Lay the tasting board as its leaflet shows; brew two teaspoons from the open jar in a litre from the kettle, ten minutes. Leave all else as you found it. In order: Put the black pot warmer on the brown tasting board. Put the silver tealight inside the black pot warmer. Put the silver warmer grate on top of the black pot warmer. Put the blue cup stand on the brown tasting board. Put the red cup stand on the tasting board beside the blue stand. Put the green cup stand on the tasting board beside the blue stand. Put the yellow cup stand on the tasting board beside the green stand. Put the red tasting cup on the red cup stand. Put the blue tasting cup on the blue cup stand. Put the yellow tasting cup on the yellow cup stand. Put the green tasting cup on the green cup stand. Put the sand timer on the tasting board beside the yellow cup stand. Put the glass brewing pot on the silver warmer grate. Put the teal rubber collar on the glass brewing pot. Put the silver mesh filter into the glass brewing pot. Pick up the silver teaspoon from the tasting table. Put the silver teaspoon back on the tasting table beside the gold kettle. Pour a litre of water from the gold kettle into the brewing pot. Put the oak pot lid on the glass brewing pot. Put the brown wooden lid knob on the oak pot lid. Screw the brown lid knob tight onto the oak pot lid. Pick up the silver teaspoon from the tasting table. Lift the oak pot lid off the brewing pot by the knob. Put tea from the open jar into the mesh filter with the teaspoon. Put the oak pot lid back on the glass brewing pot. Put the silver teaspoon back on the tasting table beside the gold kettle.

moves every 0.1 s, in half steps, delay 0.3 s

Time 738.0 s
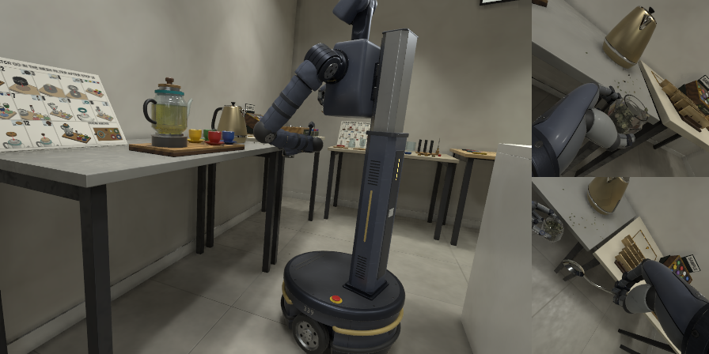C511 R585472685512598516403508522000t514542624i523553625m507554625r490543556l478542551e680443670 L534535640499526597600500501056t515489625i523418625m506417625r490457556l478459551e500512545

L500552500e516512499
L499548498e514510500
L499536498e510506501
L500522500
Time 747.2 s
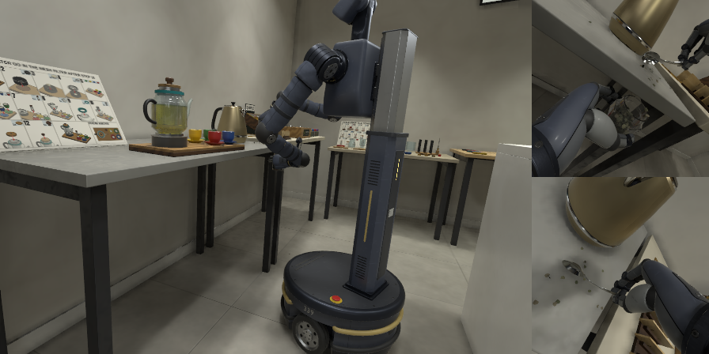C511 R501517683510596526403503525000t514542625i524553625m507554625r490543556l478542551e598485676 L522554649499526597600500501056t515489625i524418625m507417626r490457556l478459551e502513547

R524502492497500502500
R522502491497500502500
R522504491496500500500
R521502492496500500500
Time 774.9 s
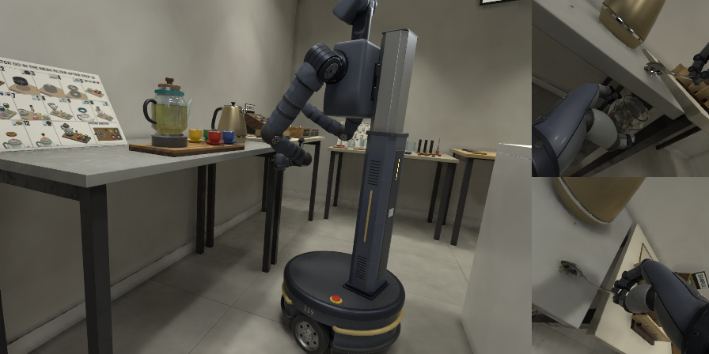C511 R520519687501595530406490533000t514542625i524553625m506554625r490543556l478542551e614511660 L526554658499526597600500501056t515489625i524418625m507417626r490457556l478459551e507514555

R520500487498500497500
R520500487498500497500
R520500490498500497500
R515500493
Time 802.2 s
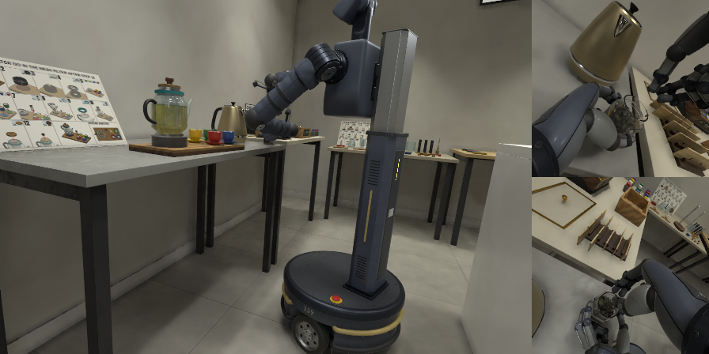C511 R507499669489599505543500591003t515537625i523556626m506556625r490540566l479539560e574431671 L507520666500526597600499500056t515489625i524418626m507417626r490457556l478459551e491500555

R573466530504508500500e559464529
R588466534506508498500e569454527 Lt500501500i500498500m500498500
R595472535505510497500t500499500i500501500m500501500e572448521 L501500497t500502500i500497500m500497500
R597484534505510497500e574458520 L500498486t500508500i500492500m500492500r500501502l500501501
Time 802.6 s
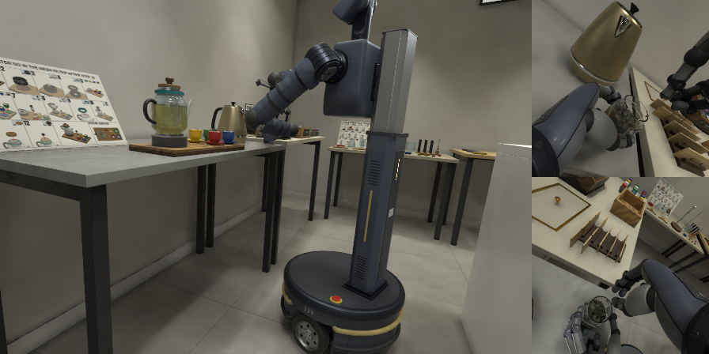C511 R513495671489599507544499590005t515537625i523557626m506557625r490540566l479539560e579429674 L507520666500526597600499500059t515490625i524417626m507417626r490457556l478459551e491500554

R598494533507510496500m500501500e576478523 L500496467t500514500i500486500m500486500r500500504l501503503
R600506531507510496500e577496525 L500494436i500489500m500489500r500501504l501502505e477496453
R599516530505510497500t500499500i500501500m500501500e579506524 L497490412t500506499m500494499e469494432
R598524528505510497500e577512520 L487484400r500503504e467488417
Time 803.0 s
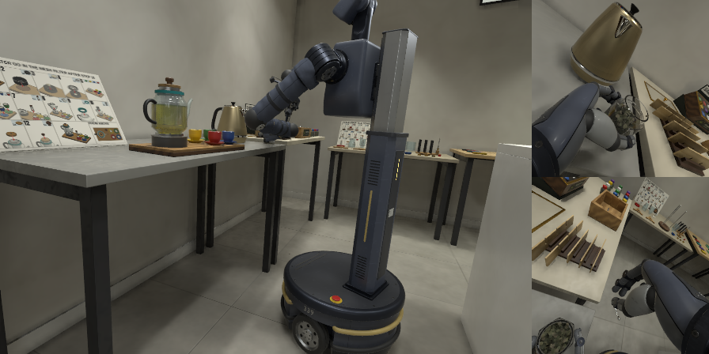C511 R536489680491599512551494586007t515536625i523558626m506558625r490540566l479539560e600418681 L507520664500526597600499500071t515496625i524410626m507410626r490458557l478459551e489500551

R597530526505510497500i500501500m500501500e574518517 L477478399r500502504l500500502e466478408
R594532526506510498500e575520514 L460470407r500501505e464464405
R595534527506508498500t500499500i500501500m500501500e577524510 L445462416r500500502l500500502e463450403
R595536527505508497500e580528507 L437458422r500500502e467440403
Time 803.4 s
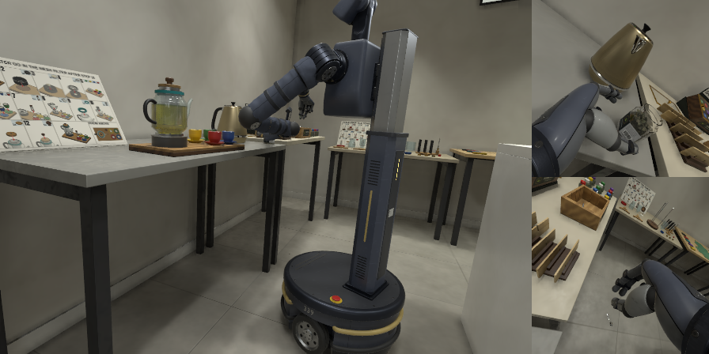C511 R559494687494598517557489581009t515535625i523558626m506559625r490540566l479539560e617420686 L505517645500526597600499500088t515505624i524402626m507401625r490460562l478461556e482497534

R596540525505510497500i500501500m500501500 L433458424l501500502e475434400
R592546522507510496500e584556502 L433458427e484428399
R588550520508510497500t500499500i500501500m500501500e591578497 L431456428
R585556519506510498500e591582487 L431456428
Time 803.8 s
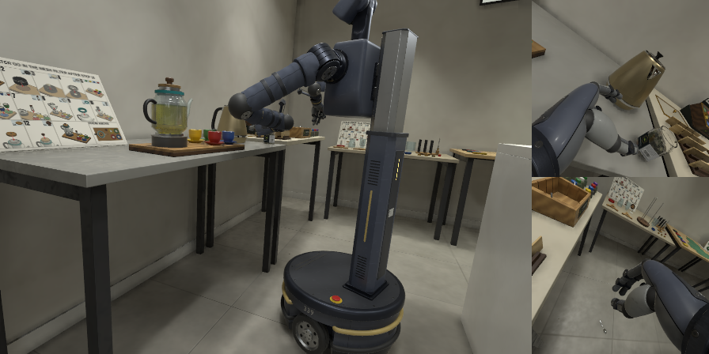C511 R577500693496598521561486578010t515534625i523559626m506560625r490540566l479539560e631425688 L495510628500526597600499500088t515505624i524402626m507401625r490460566l478461558e476488518

R584562518506510498500i500501500m500501500e582574479 L431456428
R581568515508510497500e567560479 L435460430
R574572512508510497500t501499500i500501500m500501500 L440462434
R569578511506510498500 L455472451
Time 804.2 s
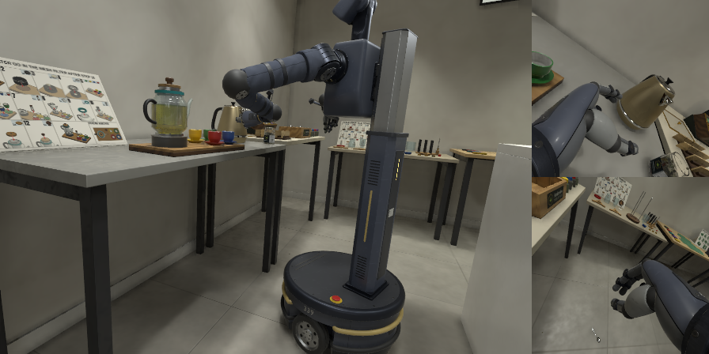C511 R599513698499597526567481572012t514533625i523560626m506561625r490540566l479539560e655443685 L478500610500526597600499500088t515505624i524402626m507401625r490460566l479461559e476467490

R565582509506510498500t500498500i500501500m500501500 L469482470
R558586506506510498500t500499500e516544488 L484492486
R552590503506508498500t500499500i500501500m500501500e510552489
R553594502505510497500e497548495
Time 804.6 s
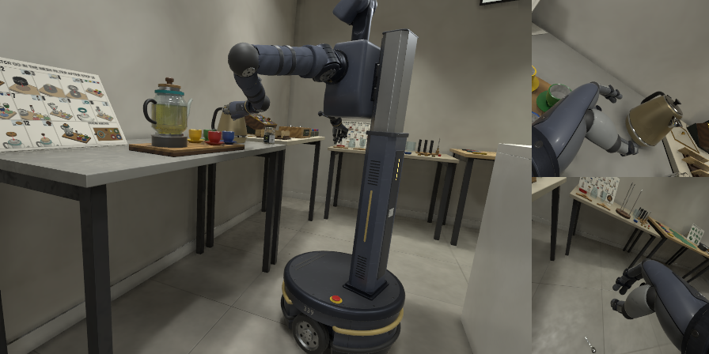C511 R614527701503595530572477566014t515532625i523561626m506562625r490540566l479539560e662449682 L468493598500526597600499500088t515505624i524402626m507401625r490460566l479461559e481457478

R547594499505510497500t500499500i500501500m500501500e489550497
R539584499504508500500e498554489
R535572499504506500500e511556479
R532558499503504498500e516550476
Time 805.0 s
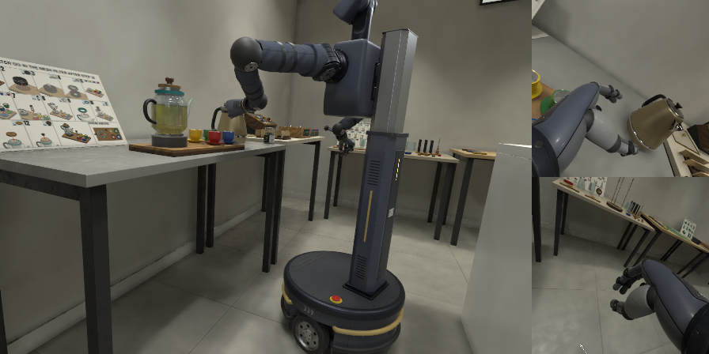C511 R627550702507594535576472558016t515531625i523562626m506563626r490540566l479539560e662462680 L466492596500526597600500500088t515505624i524402626m507401625r490460566l479461559e483455476

R526544496502504499500e512538481
R515528498e506524487
R504512500
R502504499
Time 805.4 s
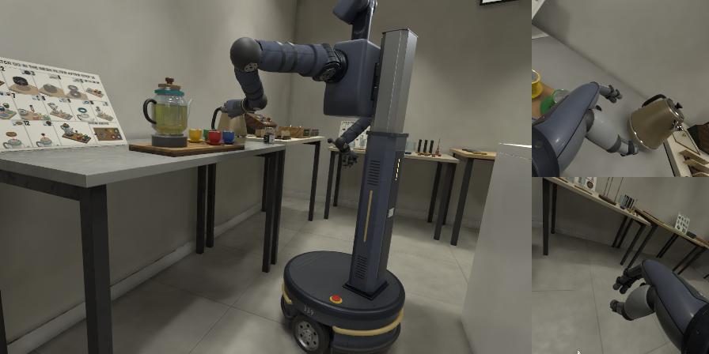C511 R635565702510592537578470554017t515530625i524563626m506563626r490540566l479539560e665473676 L466492596500526597600499500088t515505624i524402626m507401625r490460566l479461559e483455476

hold
hold
B500500501
R500498500500502500500 B500500502
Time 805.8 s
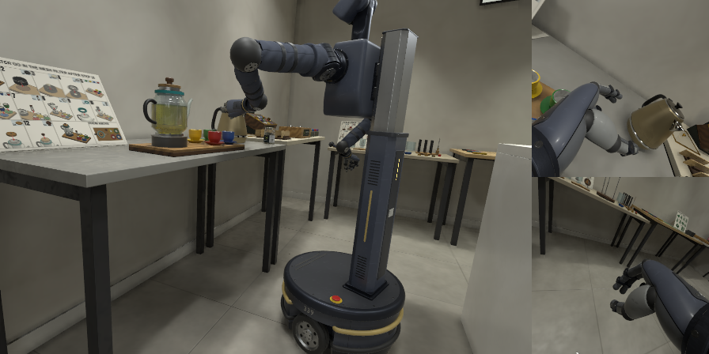C511 R636568702510592537579470553017t515530625i524563626m506563626r490540566l479539560e665474675 L466492596500526597600499500088t515505624i524402626m507401625r490460566l479461559e483455476

R503498501 L499500498 B499500503
R503500501 L500500496 B499500504
R504500500e507502496 L498500494500498500500 B499500506
R504500500500502500500e507506493 L498500494 B498500508
R507500500e507504493 L498500494500498500500 B497500509
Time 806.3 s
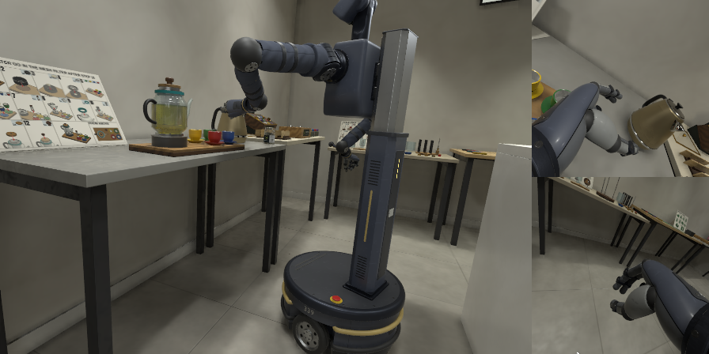C511 R636567702510592537579470553017t515530625i524563626m506563626r490540566l479539560e665474675 L465492595500526597600499500088t515505624i524402626m507401625r490460566l479461559e483455475

R512500500500502500500e510502494 L500498493 B497500510
R514500500500504500500e512502493 L498498494 B497500511
R514500500500504500500e510500494 L497500495 B497500512
R518498498500504500500e514500491 L498500497500498500500 B497500513
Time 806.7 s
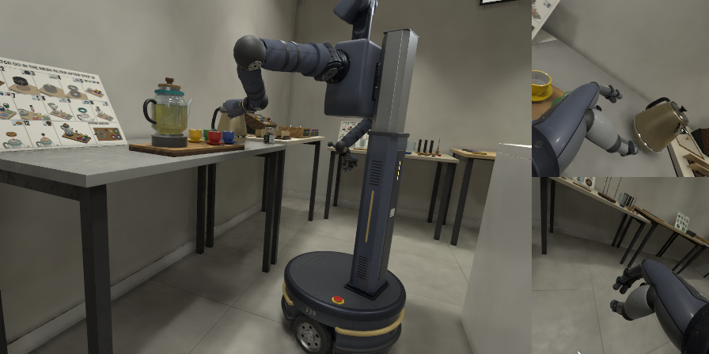C511 R634567703509592537578470554017t515530625i524563626m506563626r490540566l479539560e664475675 L465492590496526596600499504088t515505624i524402626m507401625r490460566l479461559e487454470

R519500497500504500500e517502489 L500500496 B496500515
R521500499500506500500e516504488 L500498493 B496500516
R521500499500506500500e518502487 L500498493 B496500517
R525500498500506500500e520500487 L500500496500498500500 B495500518
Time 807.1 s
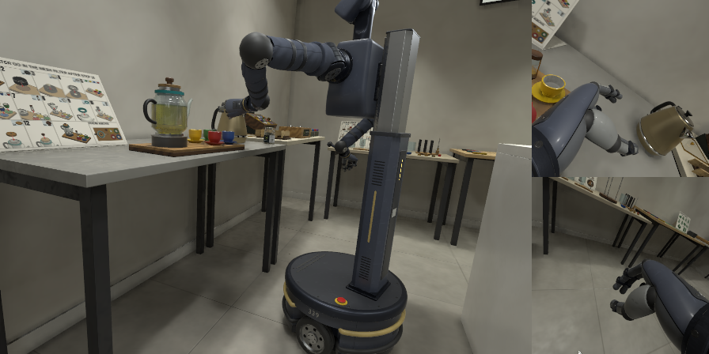C511 R633567703509592537578470555017t515530625i524563626m506563626r490540566l479539560e663475675 L464492583491526596600499509088t515505624i524402626m507401625r490460566l479461559e492454464

R528500499500506500500e522500486 L498502497 B495500519
R529498498500508500500e522500486 L500500496 B495500520
R529500498500508500500e523502483 L500500496 B494500521
R529500498500508500500e524504482 L500500496 B494500522
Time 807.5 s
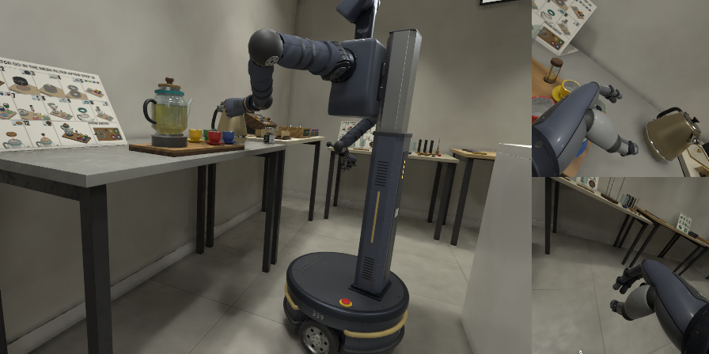C511 R632568703509592537578470555017t515530625i524563626m506563626r490540566l479539560e663475674 L464492573485526595599499515088t515505624i524402626m507401625r490460566l479461559e500453456

R533500496502508499500e524502482 L501500494 B494500522
R534500498502508499500e526502481 L501500497500498500500 B494500522
R537500498500508500500e528500480 B494500523
R536500496500508500500e529498482 L502500499 B494500524
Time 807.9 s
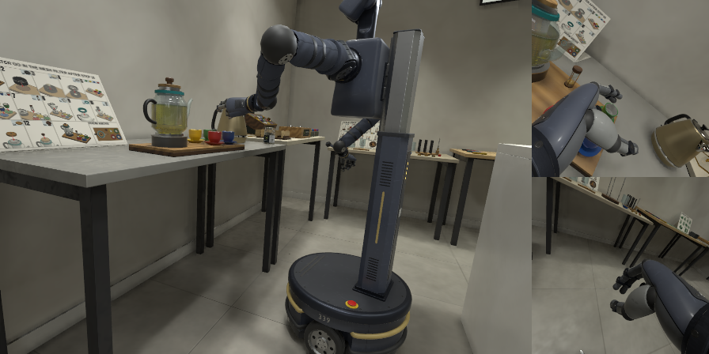C511 R631567703509592537577470556017t515530625i524563626m506563626r490540566l479539560e662475673 L465492561479526594598499522088t515505624i524402626m507401625r490460566l479461559e509452448

R536500496500510500500e526502481 L501500497 B494500524
R537500495500510500500e528502480 B494500524
R538500497500510500500e528500480 L499498498 B493500524
R538500497500510500500e526498481 B493500525
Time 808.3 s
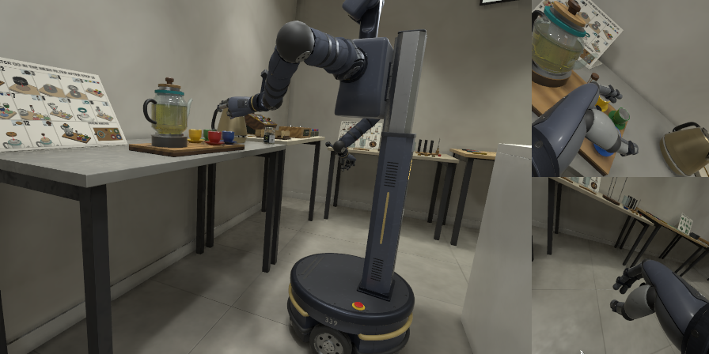C511 R630567703509592538577470556017t515530625i524563626m506563626r490540566l479539560e662475672 L467492551472526593596499529088t515505624i524402626m507401625r490460566l479461559e516452442

R540500496500510500500e524498482 B494500525
R541500498500510500500e525496484 B494500524
R539500499500510500500e524496485 L500502500 B494500524
R540500496500510500500e522494486 B494500524
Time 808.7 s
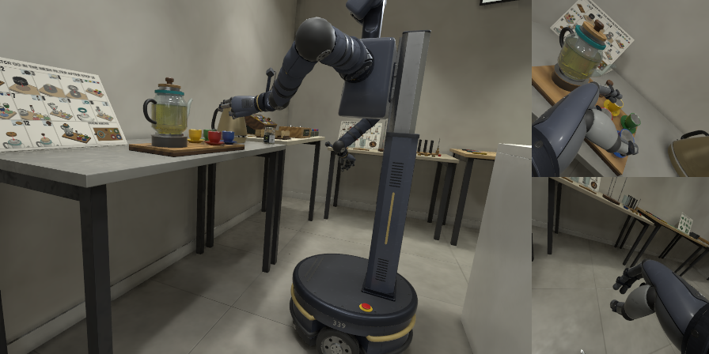C511 R630567703508592537577470556017t515530625i524563626m506563626r490540566l479539560e661475671 L470492539465526590593499536088t515505624i524402626m507401625r490460566l479461559e528452434

R540500496502508499500e519498486 B493500524
R538500497502508499500e520496487 L498500501 B493500523
R538500497500510500500e520494487 L499500503 B494500522
R538500497500510500500e520494487 B495500521
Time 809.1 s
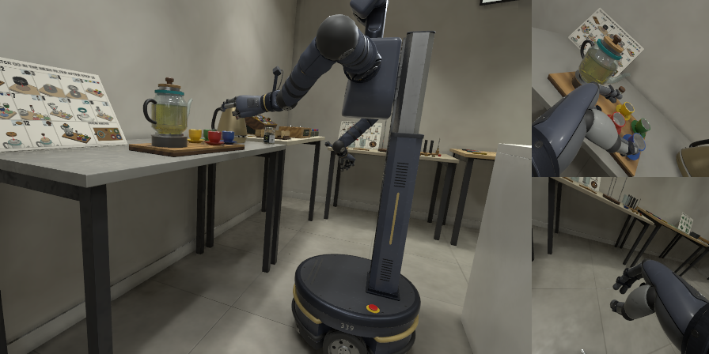C511 R630567703508592537577470556017t515530625i524563626m506563626r490540566l479539560e660473670 L474492526458526587590499544088t515505624i524402626m507401625r490460566l479461559e542452425

R537500498500510500500e519494488 L499500503 B495500521
R536500496500508500500e517494489 L499500503 B495500521
R536500496500508500500e517494489 L499500503500502500500 B494500520
R534500498500508500500e517496489 L499500503 B495500518
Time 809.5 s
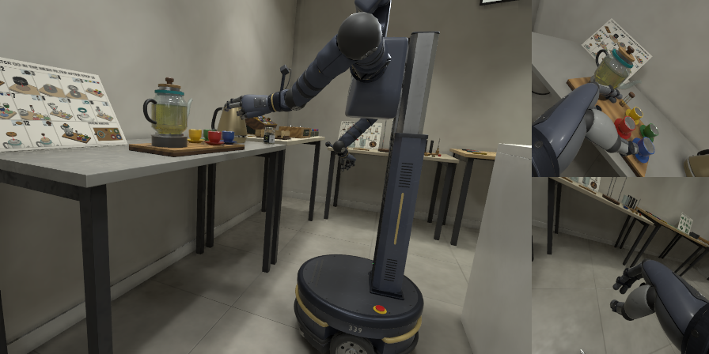C511 R630567703509592538577470556017t515530625i524563626m506563626r490540566l479539560e659472670 L478492517453526584587500549088t515505624i524402626m507401625r490460566l479461559e550452422

R534500498500508500500 L500500504 B495500517
R533500496500508500500 L499500506 B496500517
R529500498500508500500 L498500504 B496500516
R527500497500506500500 L498498504 B496500514
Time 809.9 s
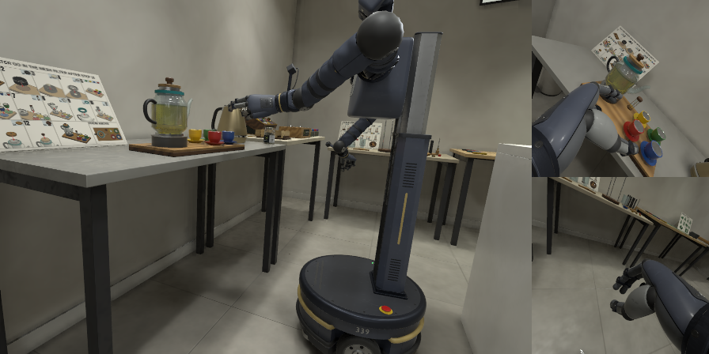C511 R631568703509592538577470556017t515530625i524563626m506563626r490540566l479539560e657470670 L482492508448526581584499554088t515505624i524402626m507401625r490460566l479461559e561453417

R527500497500506500500 L499498506500502500500 B496500513
R527500497500506500500 L499500506 B497500512
R523500499502506499500e522506482 L498500504 B497500510
R521500499502504499500e529512475 L496500505 B498500509
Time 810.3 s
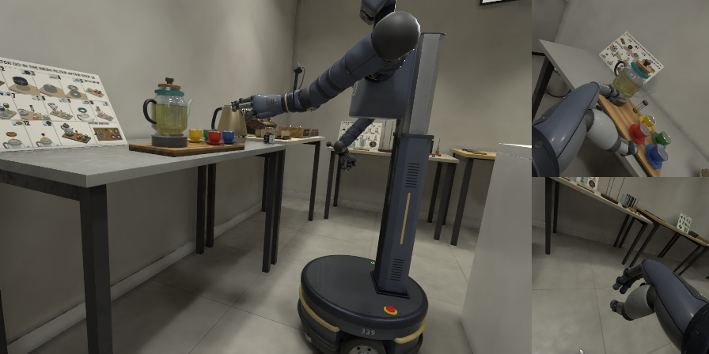C511 R632568703509592537578470555017t515530625i524563626m506563626r490540566l479539560e657469669 L485492503445526579582499557088t515505624i524402626m507401625r490460566l479461559e566453415

R519498497500504500500e526510477 L499500506500502500500 B498500508
R517498497500504500500e522504482 L499500506 B498500506
R513500499e515504486 L499500506 B499500505
R512502500500502500500e509502492 L497500507500502500500
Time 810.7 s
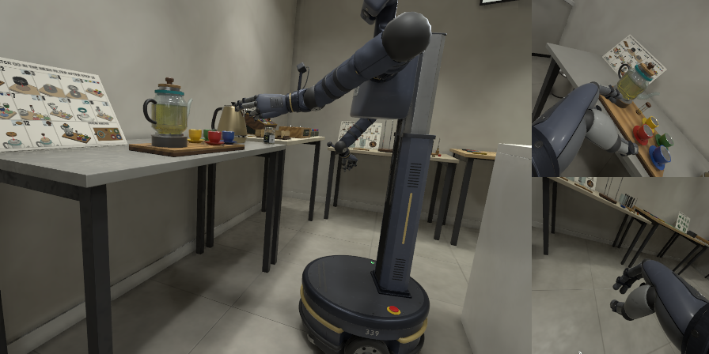C511 R633568702509592538578470554017t515530625i524563626m506563626r490540566l479539560e659470666 L488492500443526578580499559088t515505624i524402626m507401625r490460566l479461559e572454413

R509500499e507502493 L497502507 B499500502
R509500499500502500500 L497500507
R509500499500502500500
R506500498 L499500503
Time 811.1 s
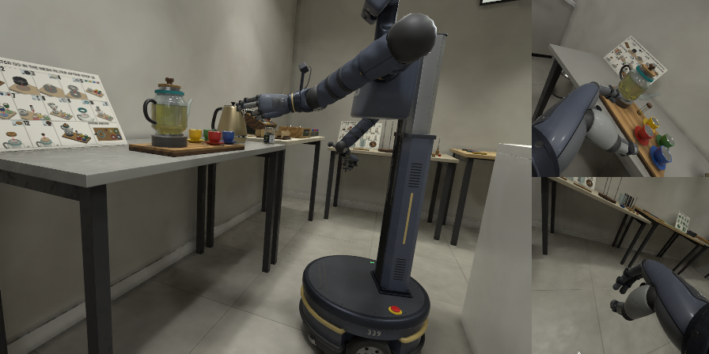C511 R635568702510592538579470554017t515530625i524563626m506563626r490540566l479539560e661471664 L488492499443526578581499559088t515505624i524402626m507401625r490460566l479461559e573455413

L498502504500502500500
L498500501
hold
hold
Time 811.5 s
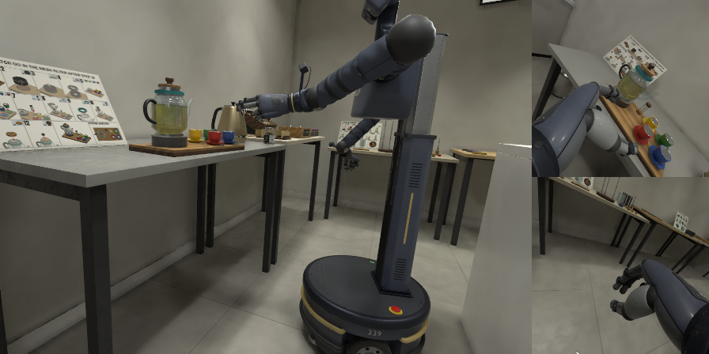C511 R636568702510592537579470553017t515530625i524563626m506563626r490540566l479539560e662471664 L488492500443526578581499559088t515505624i524402626m507401625r490460566l479461559e572455413

hold
hold
R500502500 L500502500
R500508500e500508500 L500508500e500508500
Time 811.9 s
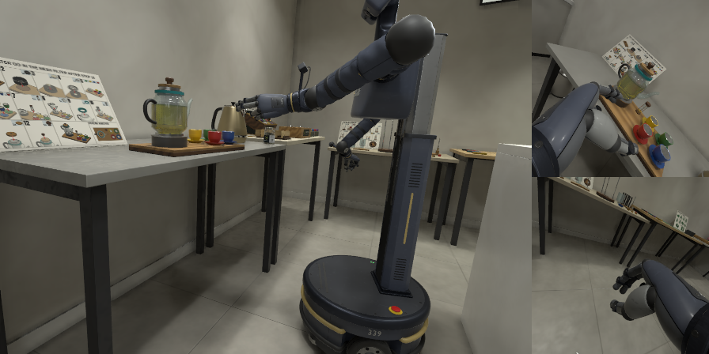C511 R636568702510592537579470553017t515530625i524563626m506563626r490540566l479539560e662471664 L488492500444526578581499559088t515505624i524402626m507401625r490460566l479461559e573455413

R500514500e500514500 L500514500e500514500
R500520500e500520500 L500520500e500520500
R500526500e500526500 L500526500e500526500
R500532500e500532500 L500532500e500534500
R500538500e500538500 L500538500e500538500
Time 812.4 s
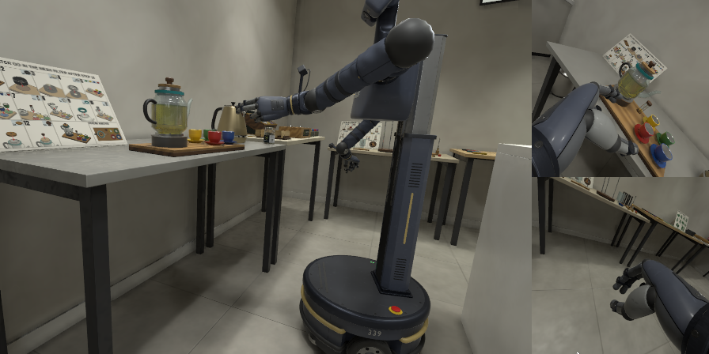C511 R636570702510592538579470553017t515530625i524563626m506563626r490540566l479539560e662473663 L488494500444526578581499559088t515505624i524402626m507401625r490460566l479461559e572457413

R500544500e500542500 L500544500e498540501
R500548500e499548498 L500548500e498544501
R500546500e501546497 L500544500e498544501
R500542500e500542500 L500542500e500542500
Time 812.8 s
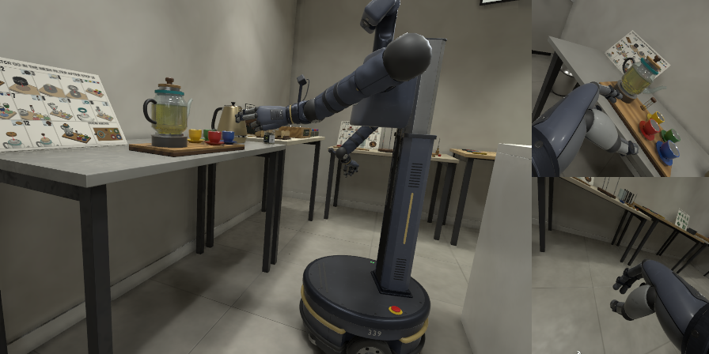C511 R636578702510592537579470553017t515530625i524563626m506563626r490540566l479539560e661480663 L488502500444526578581499559088t515505624i524402626m507401625r490460566l479461559e572464413

R500540500e500540500 L500542500e500542500
R500540500e500540500 L500540500e500540500
R500540500e500540500 L500540500e500538500
R500538500e500538500 L500538500e500538500
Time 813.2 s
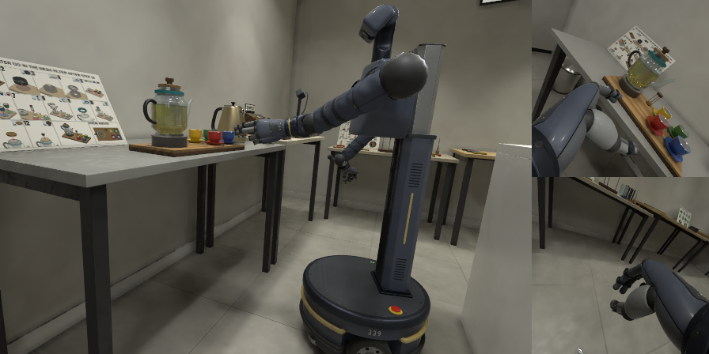C511 R636589702510592538579470553017t515530625i524563626m506563626r490540566l479539560e661492663 L488513500444526578581499559088t515505624i524402626m507401625r490460566l479461559e572476413

R500538500e500538500 L500538500e500538500
R502538499e500538500 L500538500e500538500
R502538499e500538500 L500538500e500538500
R500536500e500536500 L500536500e500538500
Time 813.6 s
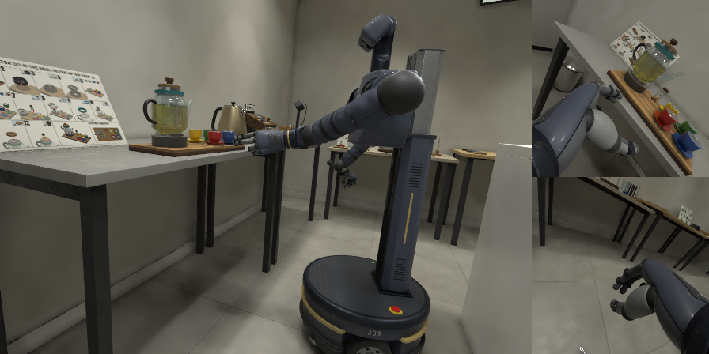C511 R636598702510592538579470553017t515530625i524563626m506563626r490540566l479539560e661501663 L488522500444526578581499559088t515505624i524402626m507401625r490460566l479461559e572484413

R500536500e500538500 L500536500e500538500
R500538500e500538500 L500538500e500538500
R500538500e500538500 L500538500e500538500
R500538500e500538500 L500538500e500538500
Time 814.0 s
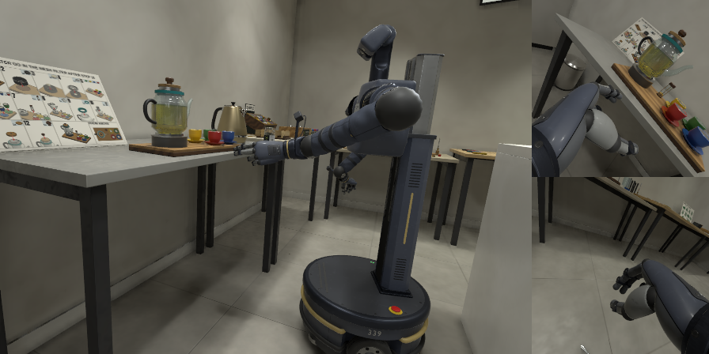C511 R636605702510592538579470553017t515530625i524563626m506563626r490540566l479539560e661507663 L488529500444526578581499559088t515505624i524402626m507401625r490460566l479461559e572491413

R500538500e500538500 L500540500e500538500
R500534500e500536500 L500536500e500536500
R500534500e500536500 L500534500e500536500
R500538500e500538500 L502536499e502538499
